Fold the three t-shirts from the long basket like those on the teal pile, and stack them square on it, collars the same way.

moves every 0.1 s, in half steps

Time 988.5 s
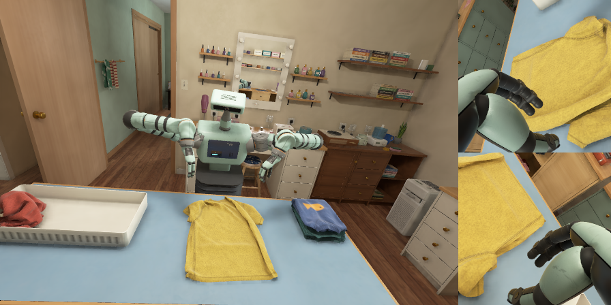C524 R468623461495599511530512405040t513513605i518566605m503565605e391579498 L559623458505600507576492564035t512485604i518437606m503436605e629589516

R487552499494504498500 L509554495495530502500t500499500m500501500e507524503
R489552500494502498500e491522501 L508552497497530503500
R494550500494502498500 L504550495496532505500
R495546502 L502548494499532504500
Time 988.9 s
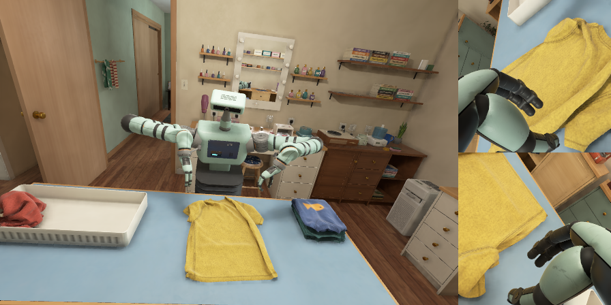C524 R466635460497600506528507404040t513513605i518566605m503565605e388583498 L560635455503600502589496545034t513484604i518437606m503437605e631593517

R497550503496502500500 L502550494499530502500
R497550501 L502548494499530504500
R497548501496502499500 L502548494499532504500
R497548501 L501548496499532504500
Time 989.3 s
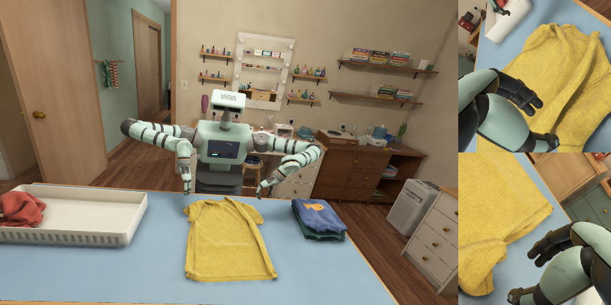C524 R465647460497600504527504404040t513513605i518566605m503565605e387589496 L559647454501600501598499522034t513484604i518437606m503437605e630601514

R496548500496502499500 L500548496499530504500
R496548500496502499500 L500548494499530502500
R497548501496502500500 L500548494499532502500
R497544501496502500500 L500544496499530502500
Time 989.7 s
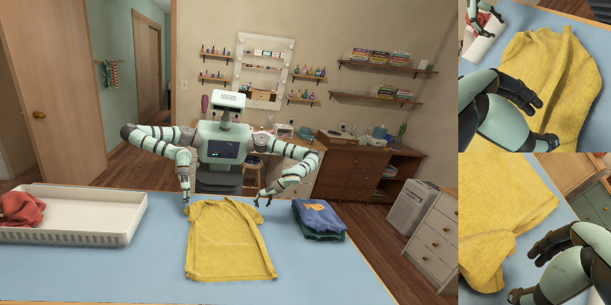C524 R465658459498600501525502403040t513513605i518566605m503565605e387596494 L558659452498600501600502497034t513484604i518437606m503437605e628610509

R499524502 L501526498499518502500
hold
R499498504
hold
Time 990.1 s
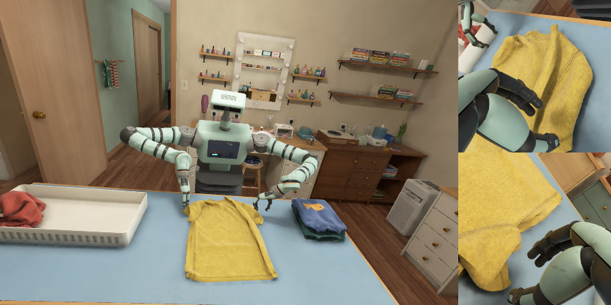C524 R465662459498600500525501403040t513513605i518566605m503565605e387598494 L558662451498600501599502489034t513484604i518437606m503437605e627612507

hold
hold
R500498500 L500498500
R501498498 L501498498
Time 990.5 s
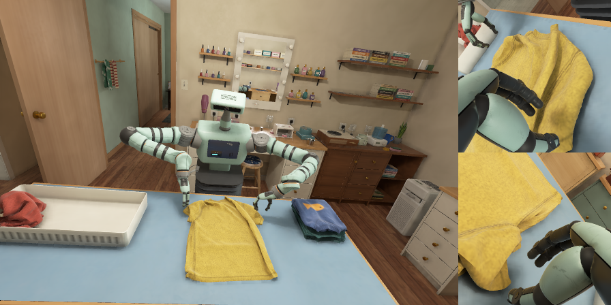C524 R464662459498600501525501403040t513513605i518566605m503565605e387598494 L558663451498600501599502489034t513484604i518437605m503437605e627612507

hold
hold
R497514503 L500514500
R497532503e502516494 L501530498
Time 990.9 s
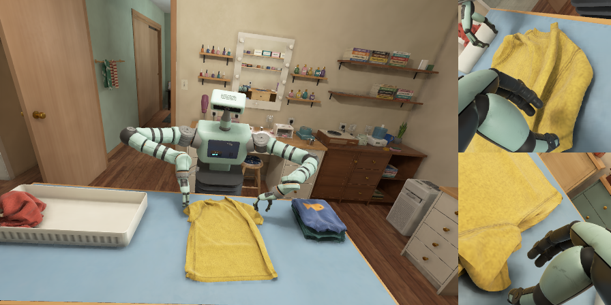C524 R464664459498600500525501403040t513513605i518566605m503565605e387599493 L558664451498600501599502489034t513484604i518437606m503437605e626613507

R497536503 L501536498
R499534504 L502536501498500499500
R499532504 L501532503
R499526502 L501524503
